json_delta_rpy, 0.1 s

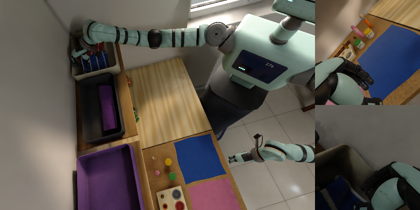R 530 -713 406, 17 -15 -97, 74 -64 23, 21, tips 13 22 104, 17 56 105, 4 56 105. L 425 171 122, 0 0 -100, -80 59 0, 25, tips 13 -20 104, 18 -58 105, 3 -58 105. Base. Camera 669 -96 955, -28 -28 -92, -59 81 -7

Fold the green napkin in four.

{"right": {"position": {"x": -2.8, "y": 1.8, "z": 8.8}, "middle": {"middle_x": -1.0, "middle_y": -0.1, "middle_z": 0.0}}, "left": {"grip": 0.32}}
